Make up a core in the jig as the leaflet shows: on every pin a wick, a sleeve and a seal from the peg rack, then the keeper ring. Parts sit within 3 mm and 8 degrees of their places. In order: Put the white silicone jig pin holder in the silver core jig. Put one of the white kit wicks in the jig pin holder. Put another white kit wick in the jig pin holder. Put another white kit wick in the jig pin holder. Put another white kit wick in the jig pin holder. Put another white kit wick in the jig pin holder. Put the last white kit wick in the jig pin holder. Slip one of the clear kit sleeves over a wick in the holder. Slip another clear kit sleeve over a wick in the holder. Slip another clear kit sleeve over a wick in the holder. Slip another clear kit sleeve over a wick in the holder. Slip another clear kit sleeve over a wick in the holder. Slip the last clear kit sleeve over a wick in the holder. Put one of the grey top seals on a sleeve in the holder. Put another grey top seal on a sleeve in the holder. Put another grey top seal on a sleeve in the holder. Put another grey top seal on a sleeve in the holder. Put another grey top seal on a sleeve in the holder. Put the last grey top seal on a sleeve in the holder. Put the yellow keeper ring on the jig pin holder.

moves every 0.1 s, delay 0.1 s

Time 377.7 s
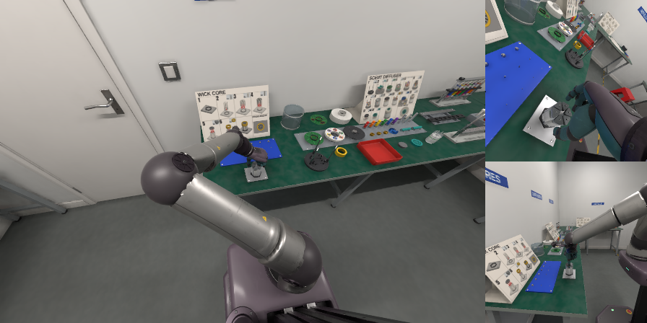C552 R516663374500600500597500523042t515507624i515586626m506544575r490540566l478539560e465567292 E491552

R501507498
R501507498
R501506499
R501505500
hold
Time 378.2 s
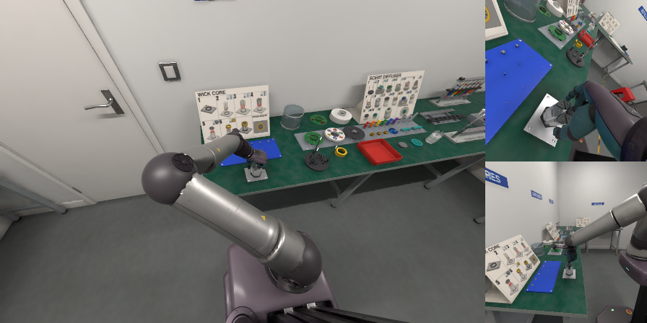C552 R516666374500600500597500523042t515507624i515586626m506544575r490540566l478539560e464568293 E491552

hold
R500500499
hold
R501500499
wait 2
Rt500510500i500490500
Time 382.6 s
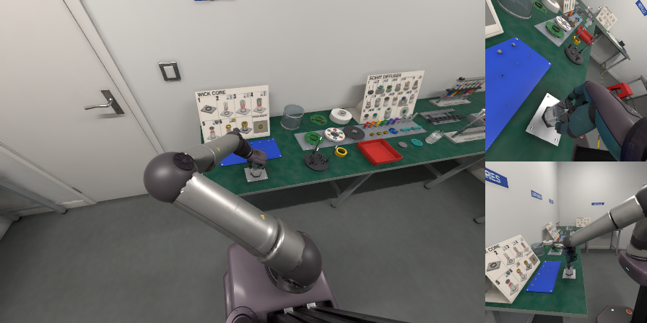C552 R515667375500600500598500518028t515517625i515577626m506544574r490541566l479539560e464570295 E491552

hold
hold
R501499499t502498500i501501500
Rt502492500i501507500
Rt502491500i501508500
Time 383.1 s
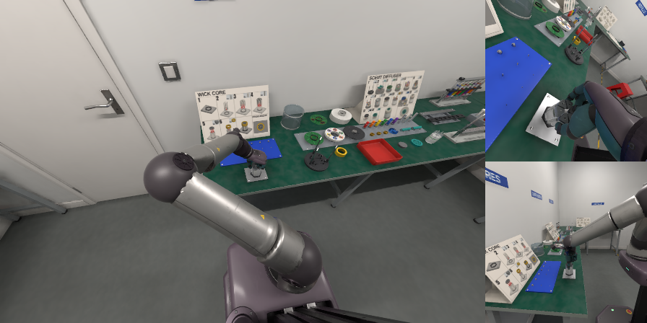C552 R515667375500600500598500518032t516515624i515579625m506544574r490541566l479539560e464570295 E491552

Rt499492500i500507500
hold
hold
Rt499500500
R501500499500496500500
R501500500500492500500
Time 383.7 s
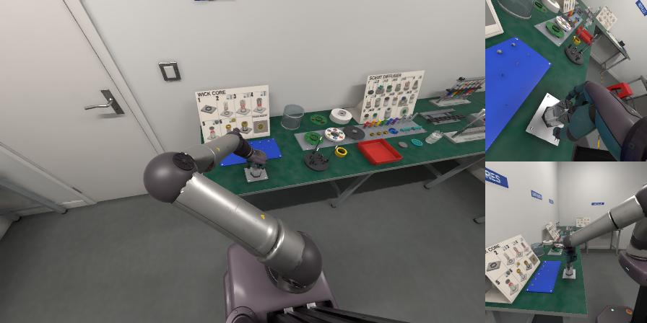C552 R515667374500600500598500519043t515507624i515586625m506544574r490541566l479539560e464569294 E491552

R501499500500485500500
R501499500500480500500
R501499499500477500500
R501499498500475500500
R501500498500474500500
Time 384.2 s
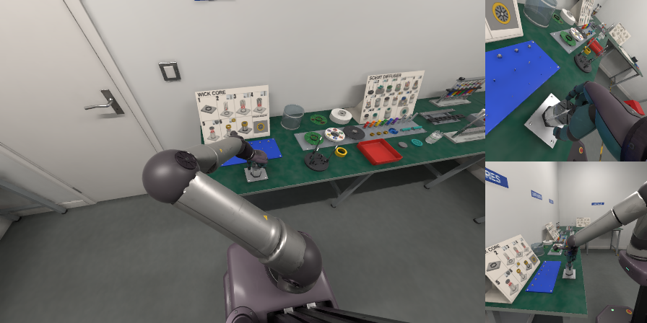C552 R515667375500600500590500543042t515507624i515586625m506544574r490541566l479539560e467564292 E491552

R501500499500474500500
R502500499500474500500
R502499499501475500500
R501498499501475500500
R501498499501474500500
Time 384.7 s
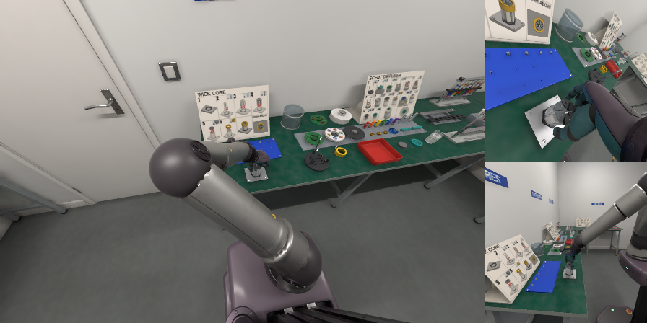C552 R516667374500600500570500572042t515507624i515586625m506544574r490541566l479539560e475556292 E491552

R501499499500474500500
R501499499500474500500
R501499499500474501500
R501499498500475501500
R501499499501478501500
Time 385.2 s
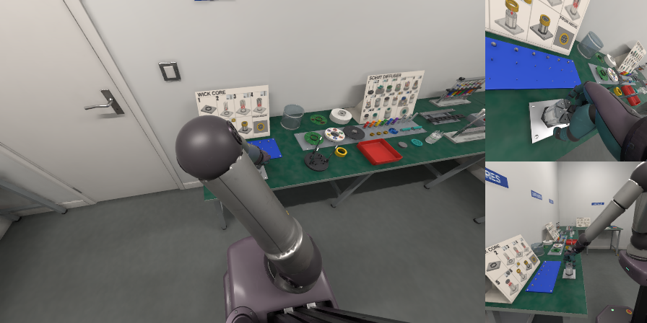C552 R518665372500600499541501591042t515507624i515586625m506544574r490541566l479539560e491544293 E491552

R501499499501483500500
R500498500501491500500
R501499499500498500500
hold
R501499499
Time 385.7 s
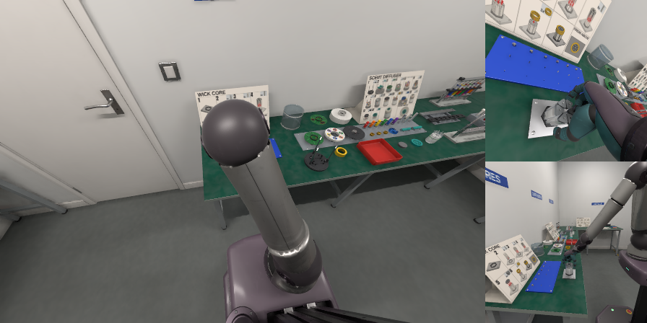C552 R518664372501600500529500596042t515507624i515586625m506544574r490541566l479539560e497542295 E491552

hold
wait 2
Rt500505500i500495500
hold
Ri500495500
Rt500503500i500495500
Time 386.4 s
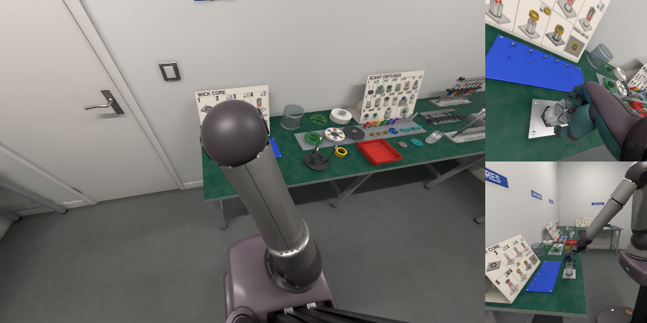C552 R518664372500600500529500596036t515512624i515581625m506544574r490541566l479539560e497542295 E491552

Rt500503500
Rt500503500
Rt501500500
Rt500499500m500500499r500500499l500500499
Rt501500500i500498500
Rt500501500l500500499
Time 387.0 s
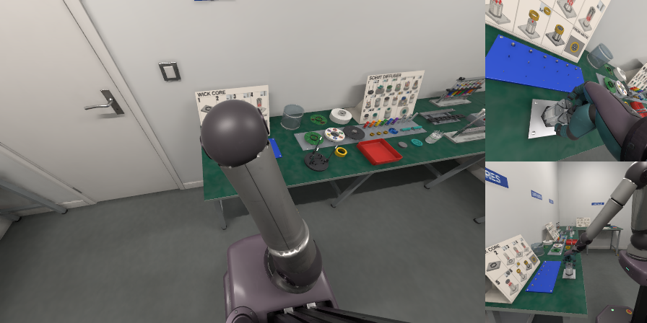C552 R518664372500600500529500596032t515514624i515578625m506544573r490541566l479539559e497542295 E491552

Rm500500499r500500499l500500499
Ri500498500
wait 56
Ri500498500
R502499500t500501500m500500499r500500499
Ri500497500l500500499
